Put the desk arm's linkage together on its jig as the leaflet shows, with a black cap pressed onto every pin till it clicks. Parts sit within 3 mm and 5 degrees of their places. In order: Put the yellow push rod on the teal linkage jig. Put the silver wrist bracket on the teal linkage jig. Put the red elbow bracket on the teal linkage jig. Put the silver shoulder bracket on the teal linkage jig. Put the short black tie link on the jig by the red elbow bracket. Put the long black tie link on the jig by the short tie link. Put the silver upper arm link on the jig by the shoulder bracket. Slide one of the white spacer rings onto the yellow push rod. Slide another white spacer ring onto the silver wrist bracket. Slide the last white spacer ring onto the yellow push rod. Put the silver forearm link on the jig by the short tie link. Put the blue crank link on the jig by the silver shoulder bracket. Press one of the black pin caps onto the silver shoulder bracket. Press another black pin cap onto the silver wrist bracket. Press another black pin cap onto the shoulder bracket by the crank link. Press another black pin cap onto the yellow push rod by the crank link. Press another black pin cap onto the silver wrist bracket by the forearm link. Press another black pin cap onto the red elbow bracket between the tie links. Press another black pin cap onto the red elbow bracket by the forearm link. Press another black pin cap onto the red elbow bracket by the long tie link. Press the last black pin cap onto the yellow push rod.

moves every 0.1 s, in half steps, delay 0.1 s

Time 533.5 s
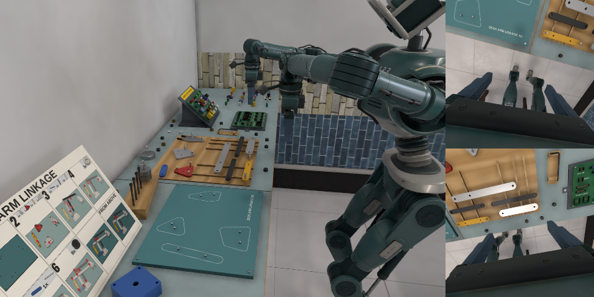C525 R530606601499600500513500599110e596569632 L552604499499600500514500599110e570542426

hold
B504499497
B516496488
B531491476
B544487466
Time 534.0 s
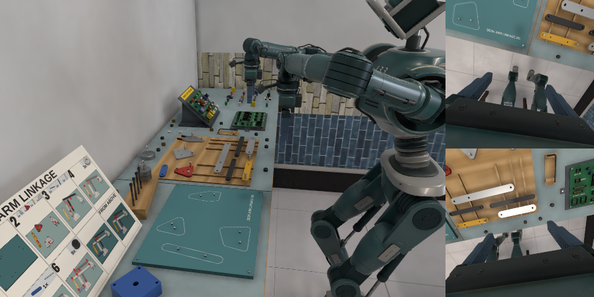C525 R527605607499600501517499599110e594569637 L546604505499600500517500598110e561542432

B552485461
B554484459
B551485461
B543487467
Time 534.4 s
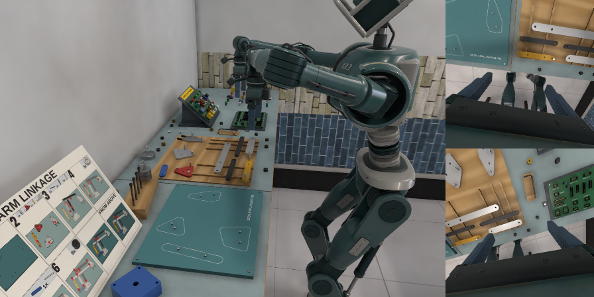C525 R517606632500600500529500596110e588569653 L523604529499600500529500596110e531542454

B530491477
B515496488
hold
hold
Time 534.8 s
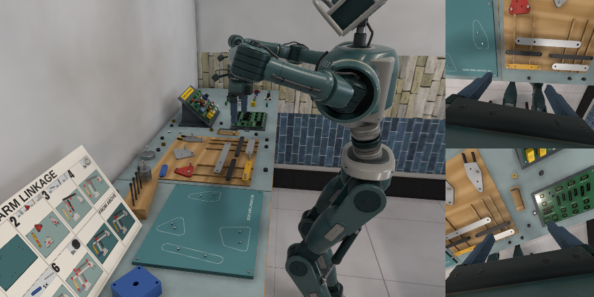C525 R514606642500600500533500594110e586569660 L516604538499600500533500594110e519542463

hold
hold
hold
hold
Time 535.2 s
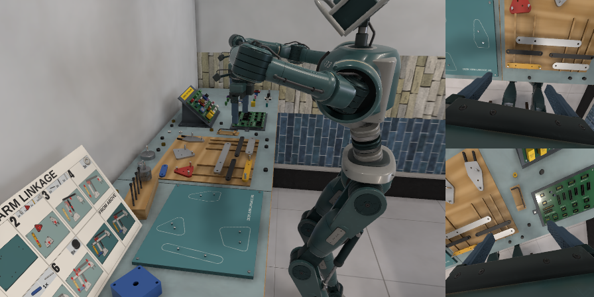C525 R515606642500600500533500594110e586569659 L516604538499600500533500594110e520542463

L502506501500494500460
L502514501500484500460
L503528502500470500460
L508540503500456500460
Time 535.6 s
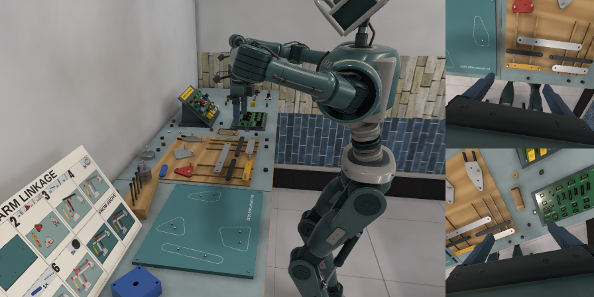C525 R515606642500600500533500594110e586569659 L516607538499600500522500598092e519542463

L509550505500446500460
L509554505500440500460
L509556505500438500464e492510517
L511558506500436500500e492510517
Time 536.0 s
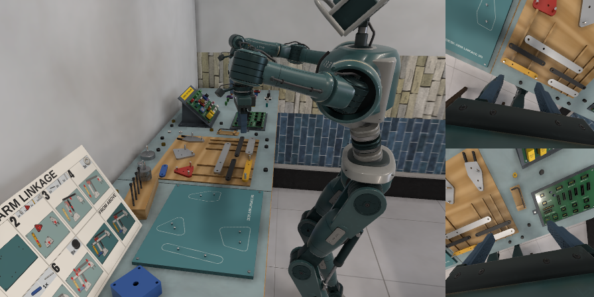C525 R515606642500600500533500594110e586569659 L518618539499600500479500598056e518545466

L511558506500436500500e491514518
L508556506500436500500
L508556506500436500500
L509558505500436500500
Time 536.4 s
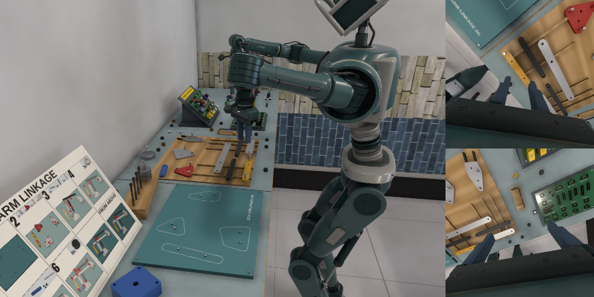C525 R515606642499600500533500594110e586569659 L521631540500600499436500577038e516549470

L509556505500436500500
L509556505502436501500
L508558506502438501500
L509562505500440500500e492528527
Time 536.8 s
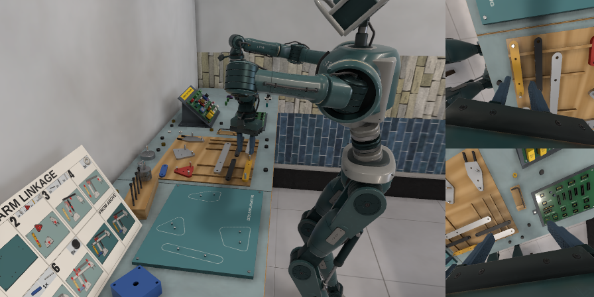C525 R515606642500600500533500594110e586569659 L523643541500600500408500540038e514556474

L508564503499454502500
L503562502499472502500
L502540501500486500500
hold
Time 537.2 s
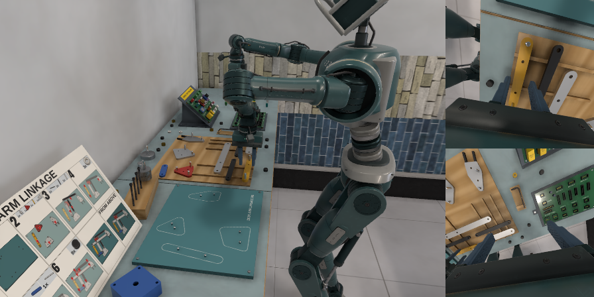C525 R515606642500600500533500594110e586569659 L524655542500600499401500517038e512562479

hold
hold
hold
L500510500
L503518500502502501500
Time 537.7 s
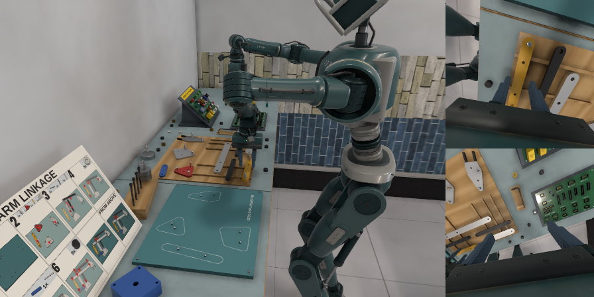C525 R515606642500600500533500594110e586568659 L524656542500600500401500516038e512562479

L503522500
L503522500501502498478
L502516501
L500506500
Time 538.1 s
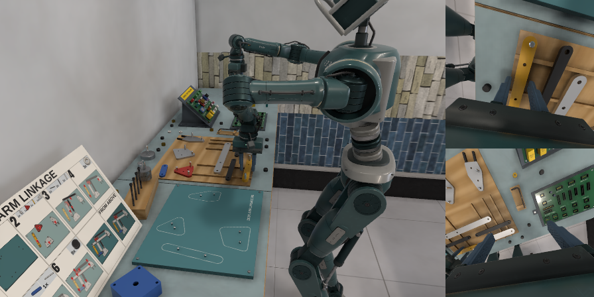C525 R515606642500600500533500594110e586568659 L524660542500600501402500518024e512565479

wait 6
L501500498
hold
hold
hold
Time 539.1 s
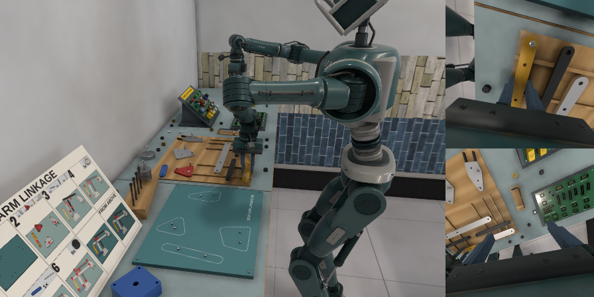C525 R515606642500600500533500594110e586568659 L524660542500600501402500518024e512565479

L495482486502494501500
L489466469502488501500
L480466444500482500500
L472478425498474499500
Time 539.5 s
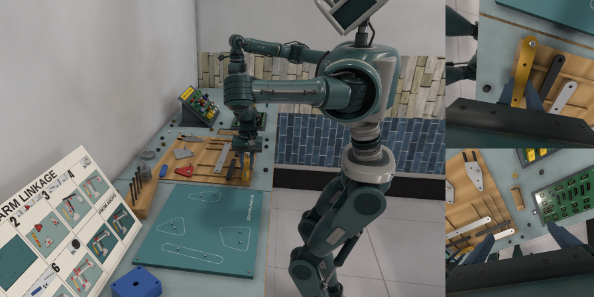C525 R515606642499600500533500594110e586568659 L522655535500600501400499510024e514562470

L467490412498468499500
L465496405500466500500e537512400
L463498401499466502500e545514396
L464500399498466499500e552520404
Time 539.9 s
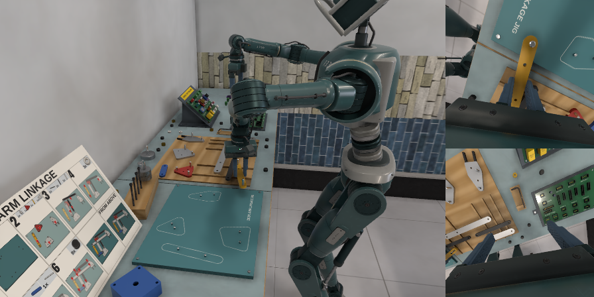C525 R515606642500600500533500594110e586569659 L514654516500600501401500485024e521563449

L461500399498466499500e557516410
L463500398500464500500
L464498399499464502500
L464500399497464500500
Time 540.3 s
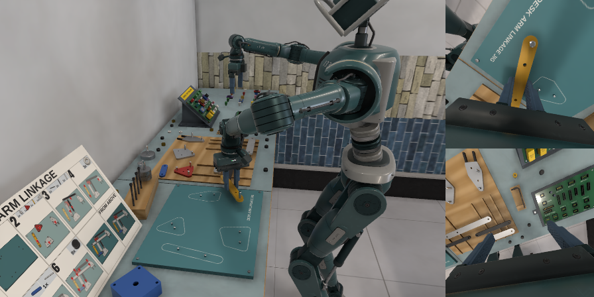C525 R515606642499600500533500594110e586569659 L506654494499600501409500459024e534566431

L463500401498466499500
L463500401500466500500
L463498401500464500500
L463498401500464500500
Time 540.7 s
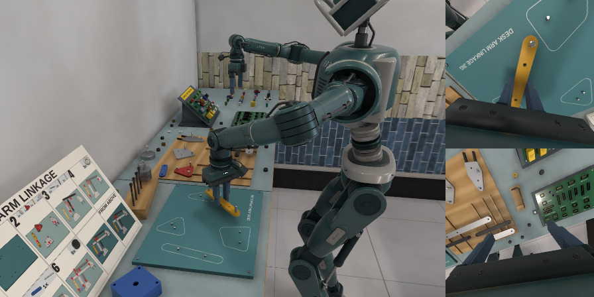C525 R515606642499600500533500594110e586569659 L498654472500600501422500437024e545567422

L463500401500466500500
L464500399500466500500
L463500401500464500500
L465500402497464500500
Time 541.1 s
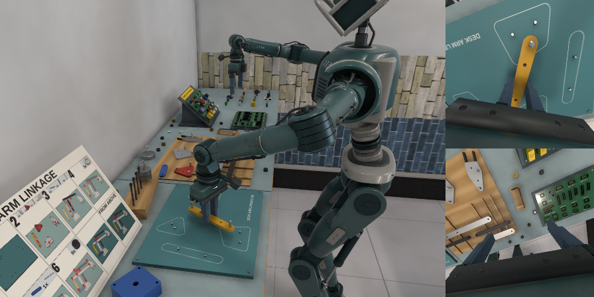C525 R515606642499600500533500594110e586569659 L489654451500600501441501419024e551569418

L465502405497466500500
L467506412500470500500
L470512424500474500500
L475516440499478502500
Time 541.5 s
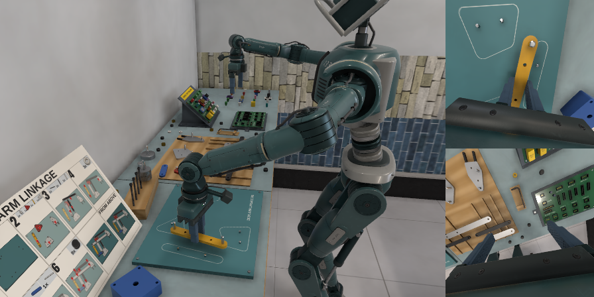C525 R515606642499600500533500594110e586569659 L482655432501600501462501408024e550569419

L486512466499488502500
hold
hold
hold
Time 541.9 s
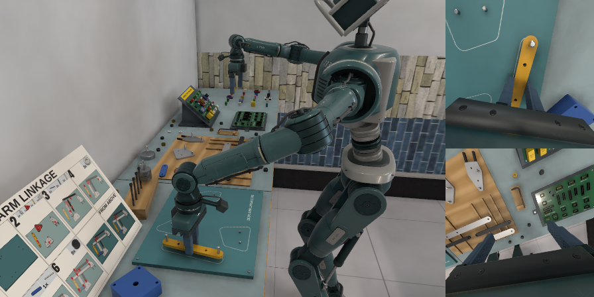C525 R515606642500600500533500594110e586569659 L480657428500600500467500406024e548570419

L498506503499500502500
L496512505
L498516503
L500514500
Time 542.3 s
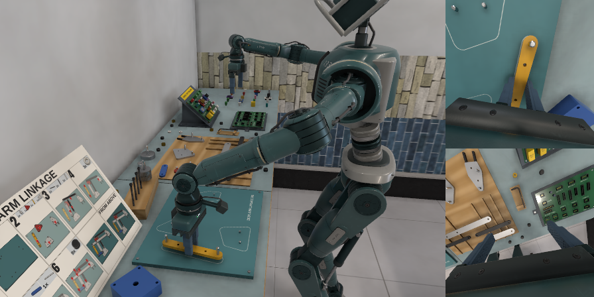C525 R515606642500600500533500594110e586569659 L480659428499600500467500406024e547570420

L500512500
L500510500
hold
hold
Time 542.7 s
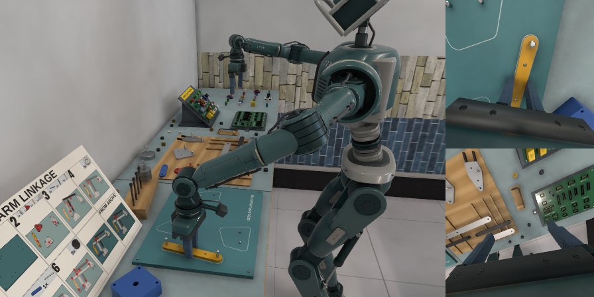C525 R515606642499600500533500594110e586569659 L480661428499600500467500406024e546571421

L500502500500500500515
L500502500500500500509
hold
hold
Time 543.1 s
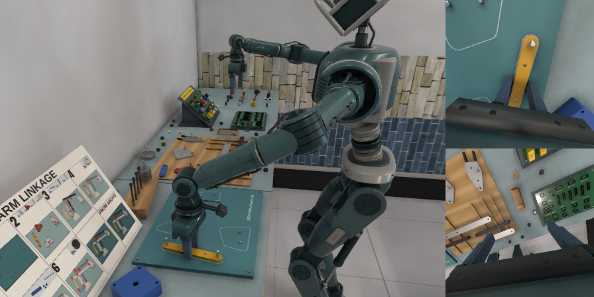C525 R515606642500600500533500594110e586569659 L480661428499600500467500406033e546571421

L502488501500508500500
L506464505500518500500
L510450510500534500540
L514454518500552500540
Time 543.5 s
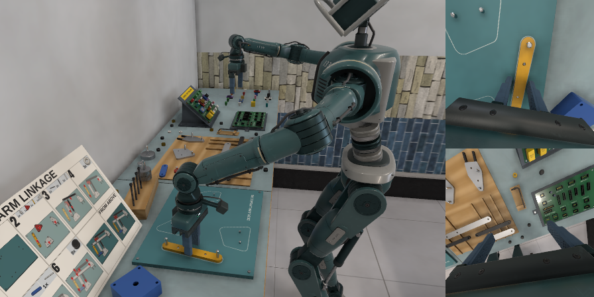C525 R515606642500600500533500594110e586569659 L481654430499600500449499414040e550569419

L515466519500558500540
L513476515501550498539
L508484509501532498500
L504494505500514500500
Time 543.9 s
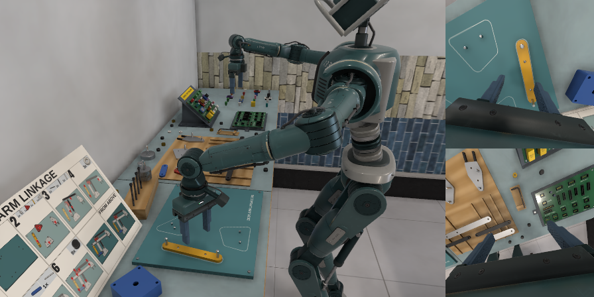C525 R515606642500600500533500594110e586569659 L483649433499600500426500433071e553569417

hold
hold
hold
L500500500 B500498496
B502493482
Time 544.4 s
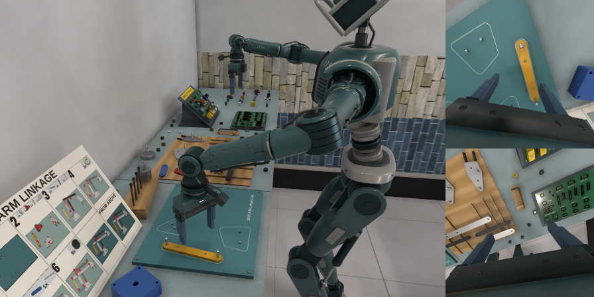C525 R515606642500600500533500594110e587569660 L484649433499600500425499434083e553569417

B504487464
B506481449
B506477439
B507475437
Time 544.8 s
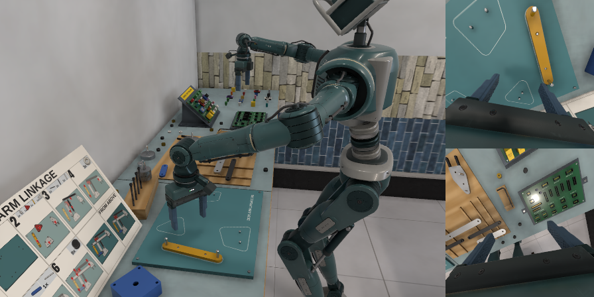C525 R531606663500600501546500589110e605569671 L471649461499600500417500445083e538569435

B506477441
B505482452
B503488468
B502495485
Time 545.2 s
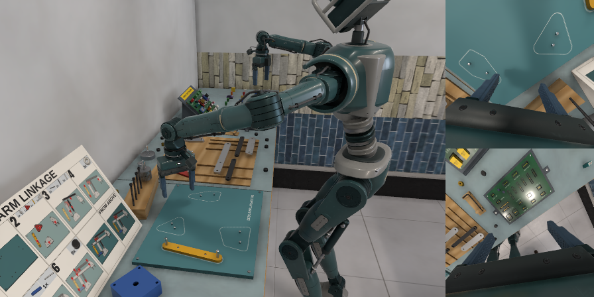C525 R551606683499600500558500582110e626569680 L463649491499600500410499457083e525569456

B503496488
B506492475
B509486457
B512481443
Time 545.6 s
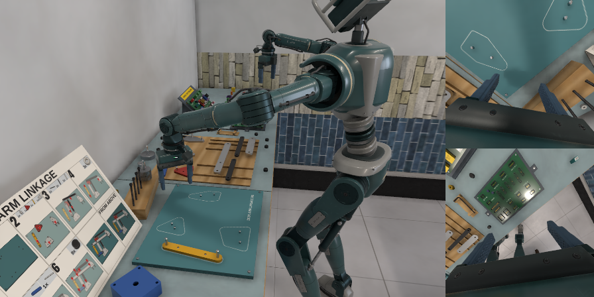C525 R559606689500600501562499578110e635569683 L460649503500600501407500463083e519569468

B514479437
B514479438
B512482446
B508486460
